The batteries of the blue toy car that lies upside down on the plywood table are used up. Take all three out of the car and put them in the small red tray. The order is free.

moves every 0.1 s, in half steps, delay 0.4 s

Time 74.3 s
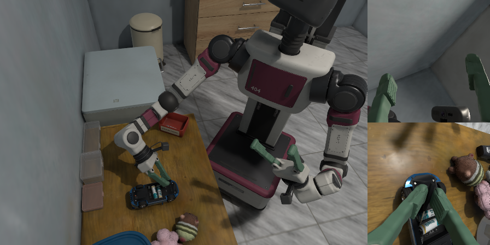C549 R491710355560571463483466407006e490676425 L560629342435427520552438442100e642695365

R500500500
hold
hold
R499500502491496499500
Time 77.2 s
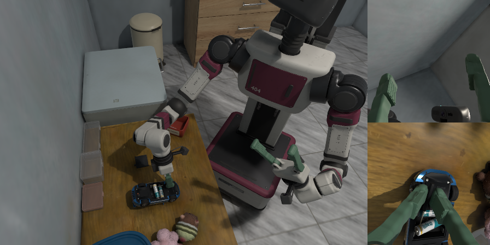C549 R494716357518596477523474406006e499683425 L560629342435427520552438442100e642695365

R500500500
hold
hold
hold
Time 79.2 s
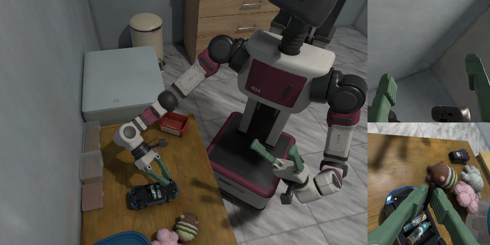C549 R493699349565555447458468415006e490676427 L560629342435427520552438442100e642695365

R474500477501540456500
R477506481502536462500
R482510484503528469500
R488512488502520478500
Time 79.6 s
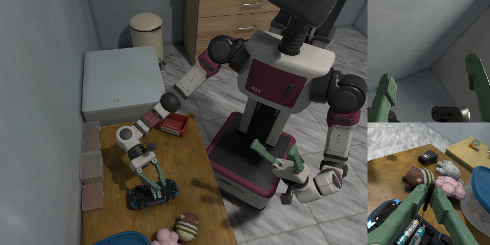C549 R487697343559531426424491435006e492679428 L560629342435427520552438442100e642695365

R494508494
R498502499499504497500
R500500500
hold
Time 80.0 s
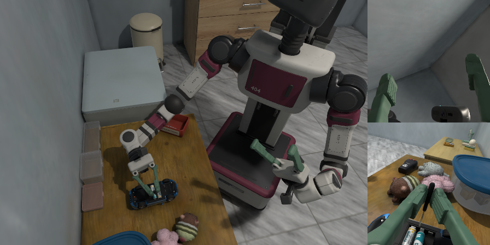C549 R482699339547518414412514455006e496683430 L560629342435427520552438442100e642695365

hold
R503508502
R505516503
R504518505
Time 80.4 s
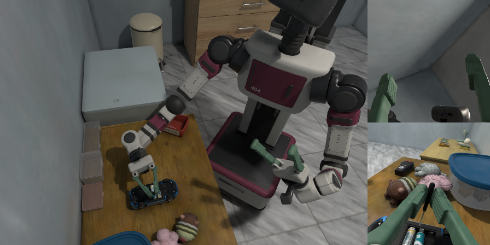C549 R482699338544517412411517458006e497684430 L560629342435427520552438442100e642695365

R502516504
R501512503500498500500
R502510501
R502510501
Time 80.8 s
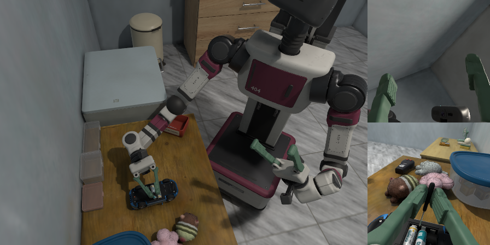C549 R482701339544517412411517458006e498685430 L560629342435427520552438442100e642695365

R499508502501502498500
R495504501504510490500
R489504498509516482500
R488504497512520477500
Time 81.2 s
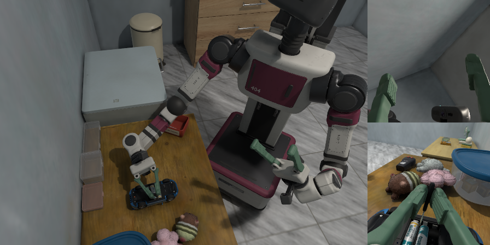C549 R483704339545516412411517457006e499685430 L560629342435427520552438442100e642695365

R488504497512520477500
R488504497510520476500
R489506498510520476500
R488506500510518476500
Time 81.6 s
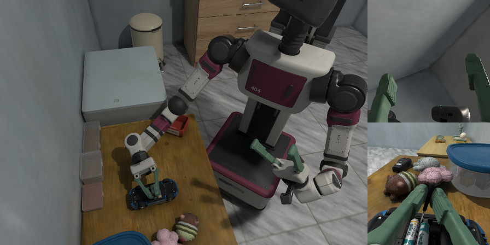C549 R481705339539516410410527466006e500686431 L560629342435427520552438442100e642695365

R488506500509518477500
R490508501509518477500
R492510502510516476500
R493510500513516475500
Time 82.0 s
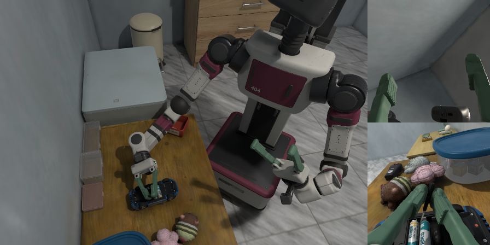C549 R479707339529518406413546482006e502688434 L560629342435427520552438442100e642695365

R495510501512514477500
R496508502507508485500
hold
hold
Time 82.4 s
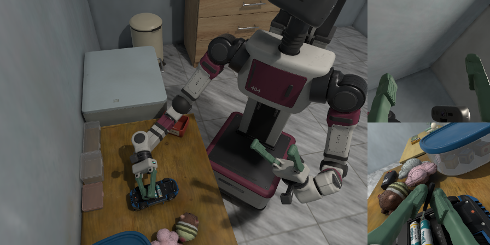C549 R476708339520520404421562497006e504690436 L560629342435427520552438442100e642695365

hold
R497496498
R493492496501500503500
R494480499499504513500
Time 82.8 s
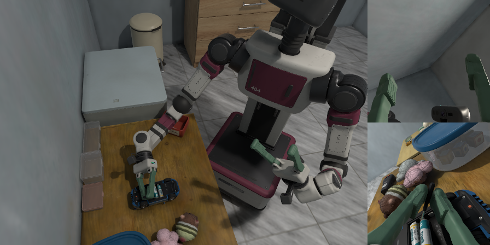C549 R476709339517523404427569504006e504690437 L560629342435427520552438442100e642695365

R497472501495506523500
R505472503494508529500
R510474504494508534500
R516478505494510536500
R519486507493510538500
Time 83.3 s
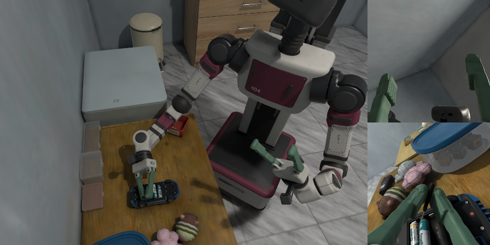C549 R475707339514524404425566505006e504690438 L560629342435427520552438442100e642695365

R521490508492510540500
R522492506492510540500
R522496506493510538500
R517500506494508534500
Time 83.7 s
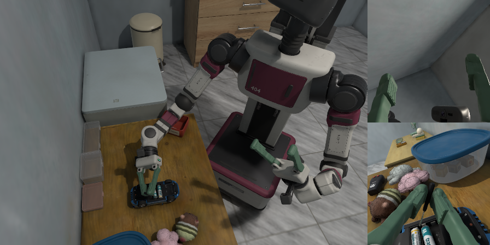C549 R477702339502522402411545508006e508693443 L560629342435427520552438442100e642695365

R511502502495504520500
R504504500499502506500
hold
hold
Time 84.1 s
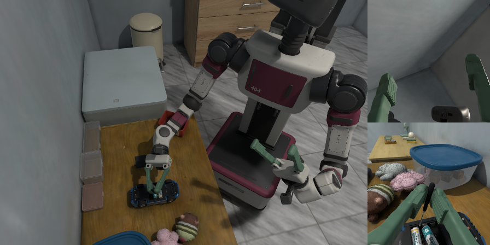C549 R481700341489516402403517514006e517697446 L560629342435427520552438442100e642695365

hold
R497504501 L496498500
R497496501e499490502 L496490500e501490498
R497480501e499474502 L496474500e501474498
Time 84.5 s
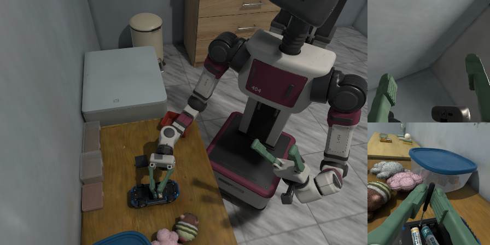C549 R483700341485512402402508516006e521698446 L561629342435427520552438442100e642694365

R499464502e500462500 L497464501e500462500
R502464501e500464500 L502466501e501464503
R500480500e501476498 L502480501e501478503
hold
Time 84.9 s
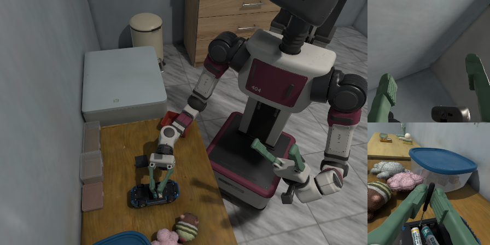C549 R482699341485513402402509516006e521697446 L560628342435427520552438442100e642694365

hold
hold
R500498500
hold
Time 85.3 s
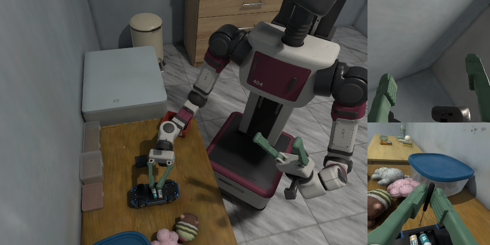C549 R482693341485513402402509516006e521691446 L560622342435427520552438442100e642687365

R501500498503494499500
R501502494508482498500
R501506491511472497500
R500510493510468495500
R500510493509466494500
R500510496504466493500
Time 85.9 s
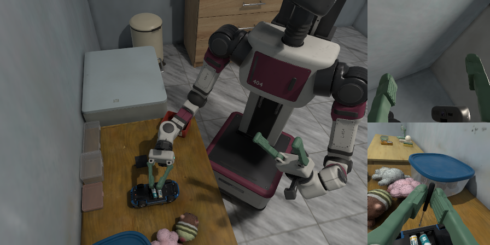C549 R483693341487514402401509514006e520690446 L560622342435427520552438442100e642687365

R499512497500468493500
R498514499497468493500
R498518499494476494500
R498522499495486497500
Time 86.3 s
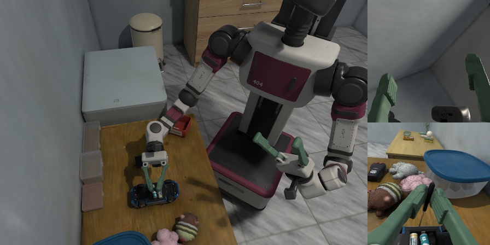C549 R483695339510521403401512492006e509686443 L560622342435427520552438442100e642687365

R500520500498494499500
hold
hold
hold
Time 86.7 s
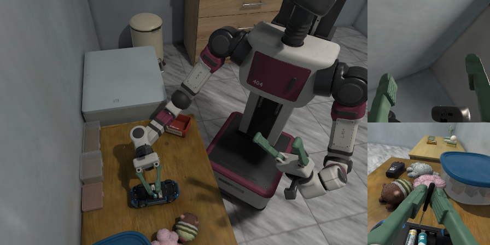C549 R482698339533517407406516470006e503682435 L560622342435427520552438442100e642687365

hold
R500508500
R502514501
R503514502
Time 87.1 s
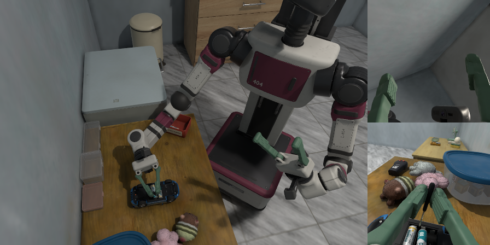C549 R482701339536516408407517467006e503681432 L560622342435427520552438442100e642687365

R502514504
R501514503
R499512502501500498500
R494508499505508489500
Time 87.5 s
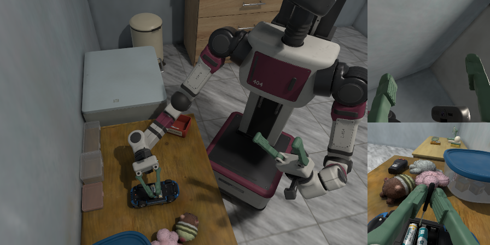C549 R482702339535516408407517467006e503681432 L560622342435427520552438442100e642687365

R488506497508520479500
R485504498511524474500
R484504500511524474500
R486506501510522473500
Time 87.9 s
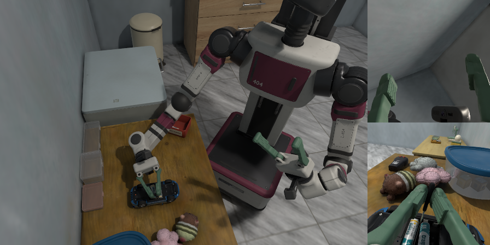C549 R482705339535516408407518468006e503681431 L560622342435427520552438442100e642687365

R486506501510522473500
R486508501510522473500
R486508501510522473500
R487510502510520473500
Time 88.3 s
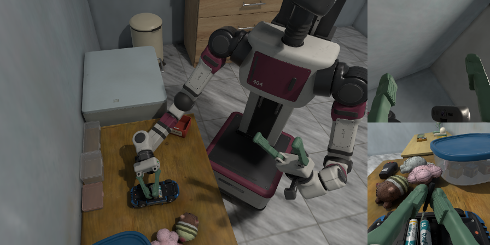C549 R479706339522518404409538486006e506683434 L560622342435427520552438442100e642687365

R488510500510518473500
R490510501510516473500
R490512501510514476500
R492512502509512477500
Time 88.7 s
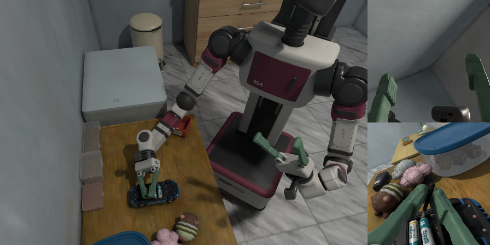C549 R476708339510522403418557504006e508685437 L560622342435427520552438442100e642687365

R493510503507508481500
R495510501506506483500
R495508501504504486500
R496508502502502492500
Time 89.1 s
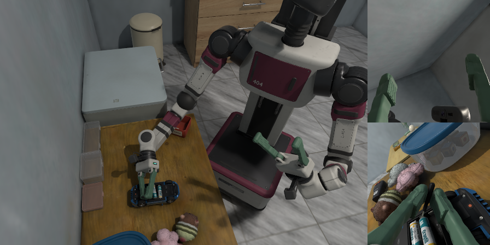C549 R474710339504527404432571517006e509685438 L560622342435427520552438442100e642687365

R499506502
R501506503501500498500 L498500499
hold
hold
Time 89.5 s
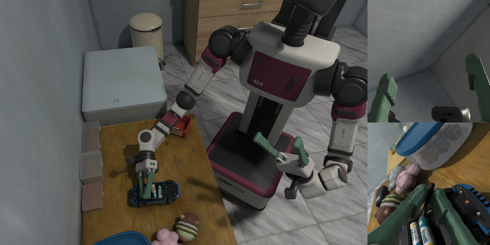C549 R473711340504529404442578522006e508685437 L560622342435427520552438442100e642687365

R500506500501500494500
R500506500503500488500
R500506500502500485500
R499506502502500485500
R499504502503500483500
R500504500503500483500
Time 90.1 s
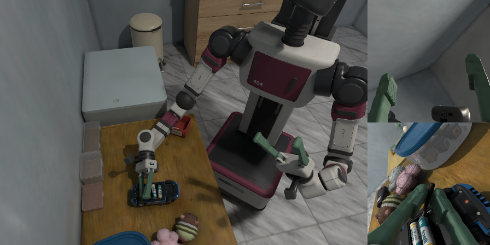C549 R472711340504530405444580522006e508685437 L560622342435427520552438442100e642687365

R500504500502500485500
R500504500501498487500
hold
R500504500502500497500
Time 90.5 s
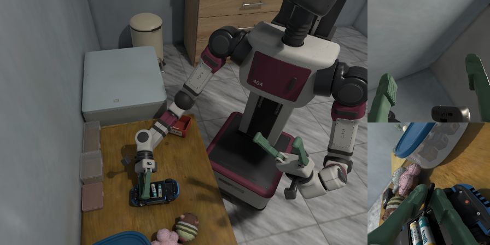C549 R472712340507530405453585524006e506684437 L560622342435427520552438442100e642687365

hold
R500504500500500500500
hold
hold
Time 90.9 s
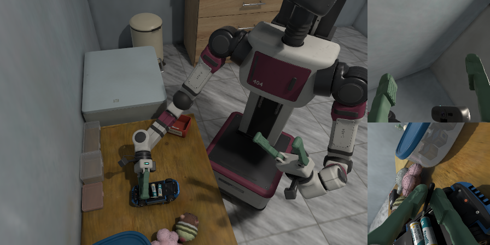C549 R472712340510530405461589524006e505683435 L560622342435427520552438442100e642687365

R500504500500500496500
R500506500501500491500
R500506500502500489500
R500506500502498489500
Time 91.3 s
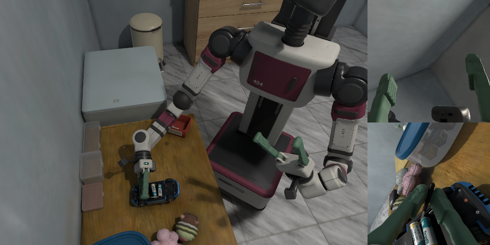C549 R472712340510531405462589525006e505683435 L560622342435427520552438442100e642687365

hold
R502506501501500498500
hold
hold
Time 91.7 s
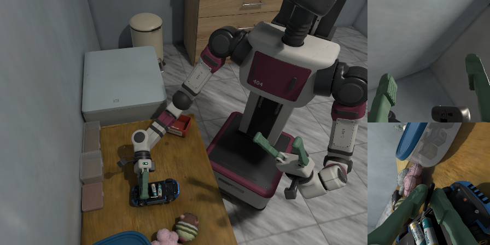C549 R472712340512531406467591525006e504682435 L560622342435427520552438442100e642687365

hold
R504504500500500504500
R507502500499500509500
R509502501499500513500
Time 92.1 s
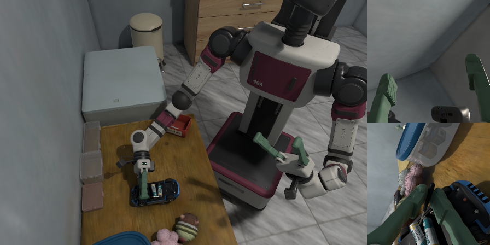C549 R472712340513531406469592526006e504682434 L560622342435427520552438442100e642687365

R509502501498498515500
R509502501499498513500
R506502501498500511500
R504500500498500508500
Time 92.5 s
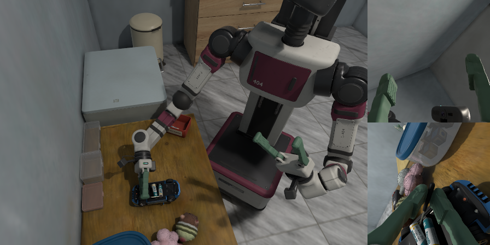C549 R472711340511531406465590525006e504682435 L560622342435427520552438442100e642687365

hold
R498498499501500503500
R492496498
R488492497
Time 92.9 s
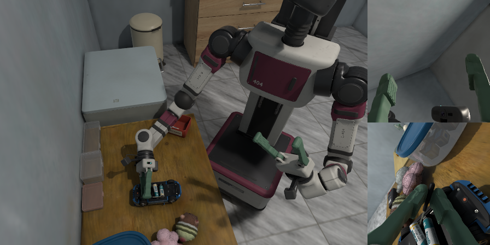C549 R474711340509531405457587524006e506684437 L560622342435427520552438442100e642687365

R488488497
R487482499
R488476497
R490474496
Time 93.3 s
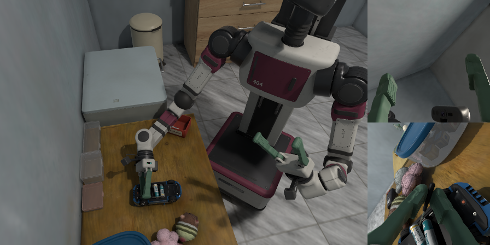C549 R473710340508531405456586524006e506684437 L560622342435427520552438442100e642687365

R494476499
R497486501
hold
hold
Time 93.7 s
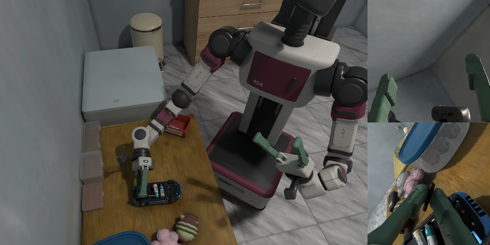C549 R470706339508531405456586524006e503682437 L560622342435427520552438442100e642687365

R500492500513486501500
R501486503528474503500
R499492513545472504500
R497502528555476506500
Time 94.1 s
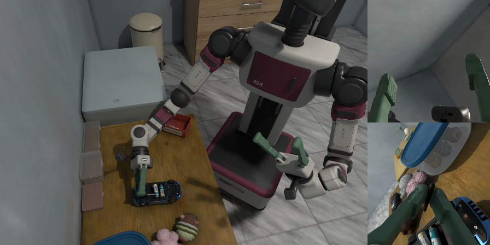C549 R469704339508531405456586524006e502682438 L560622342435427520552438442100e642687365

R490510539561486507500
R488516547564496511500
R484520553563508515500
R481522558562516517500
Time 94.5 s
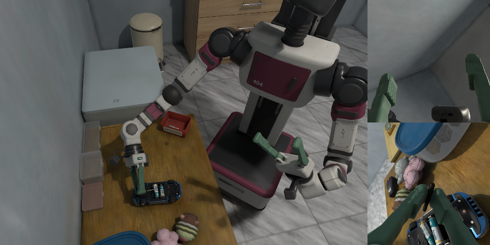C549 R470702341522553418449578537006e494675435 L560622342435427520552438442100e642687365

R480524563558524519500
R478526566554530523500
R479530569550534526500
R482536568544536524500
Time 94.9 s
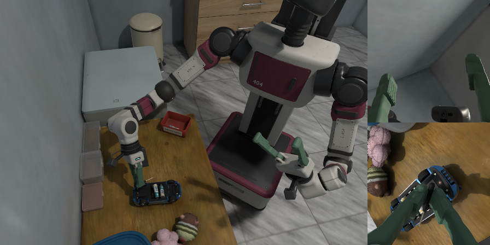C549 R467706352516585451445549567006e487667431 L560622342435427520552438442100e642687365

R484544556527524517500
R489550540512510507500
R494550525
R500542512
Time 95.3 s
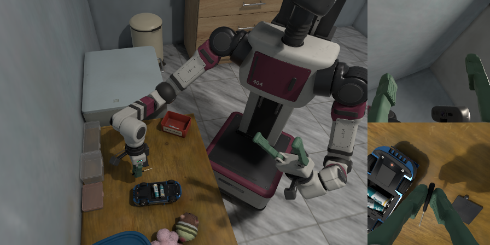C549 R462712366493599486459510590006e488667429 L560622342435427520552438442100e642687365

R501528503
R502516501
R500506500
hold
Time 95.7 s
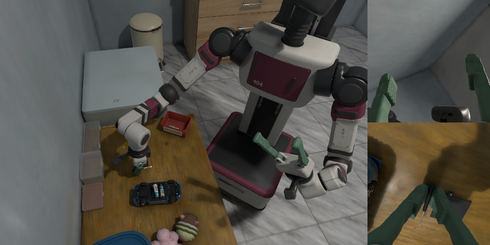C549 R460723374487599495466500594006e491671432 L560622342435427520552438442100e642687365

R500500500
R500500500500500500507
hold
hold
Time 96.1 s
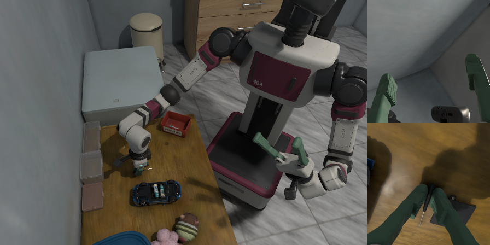C549 R460726374487599495466500594006e492672432 L560622342435427520552438442100e642687365

hold
hold
hold
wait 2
R502470501
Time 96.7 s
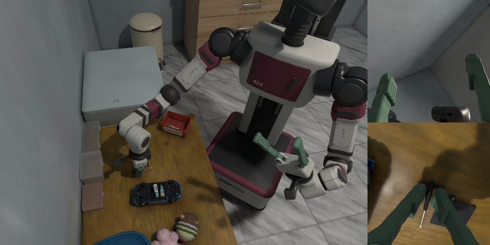C549 R460726374487599495466500594013e492672432 L560622342435427520552438442100e642687365

R504442498497494501500
R511436486492472502500
R521444478485450502508
R527454472482442503500
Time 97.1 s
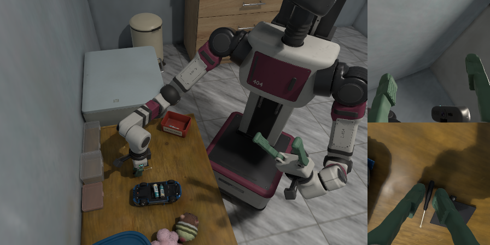C549 R460725374487599495466500594013e492672432 L560622342435427520552438442100e642687365

R528464470481440505500
R530470467479440508500
R532474468478442510500
R532476468478442512500
